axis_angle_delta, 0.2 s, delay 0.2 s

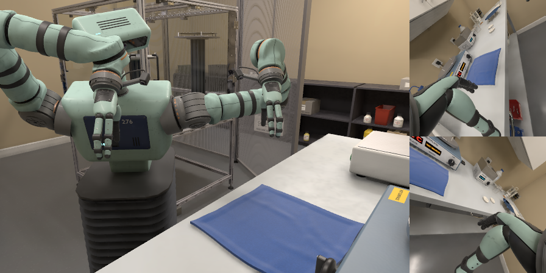R 465 62 994, 0 0 -100, 100 0 0, 81, tips 13 -10 103, 18 89 104, 3 90 105. L 348 421 993, 0 0 -100, -100 0 0, 81, tips 13 10 103, 18 -89 104, 3 -90 105. Camera 1034 221 1181, -96 6 -29, 6 100 0

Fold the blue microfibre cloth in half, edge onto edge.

right position: 0.6 1.5 -0.1; rotation: 0.07 -0.15 0.99 3.1; thumb: 0.0 0.1 0.0; index: 0.0 -0.1 0.0; middle: 0.0 -0.1 0.0
left position: 0.7 -0.4 -0.1; rotation: 0.07 -0.14 0.99 3.1; thumb: 0.0 -0.1 0.0; index: 0.0 0.1 0.0; middle: 0.0 0.1 0.0
